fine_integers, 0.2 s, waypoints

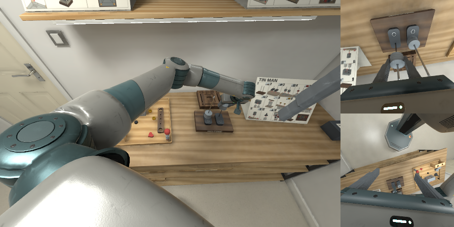R 410 -108 1360, -4 19 -98, -26 95 20, 128. L 785 111 951, 38 27 -88, -57 82 0, 48. Base. Head 36 51. Camera 119 44 1583, 50 37 -78, 59 -81 0
40991,-10821,135992,4139,-30889,-3083,12800,78458,11142,95107,-7973,25470,2020,4780,0,0,0,6338,8885

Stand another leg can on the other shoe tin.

40973,-10804,135994,4142,-30887,-3065,12800,78403,11209,89613,-7945,25448,1975,3794,-1,-6,-5,6330,8883
